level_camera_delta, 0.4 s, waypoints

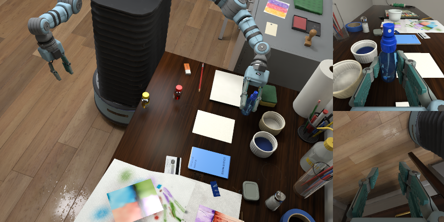R -341 993 926, 25 97 -8, 65 -10 75, 44. L 407 873 719, -25 39 -89, -96 -2 27, 33. Camera 1712, 8 79 60, 99 -11 0

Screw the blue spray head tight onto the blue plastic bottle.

R500500500 L391481497500534514467
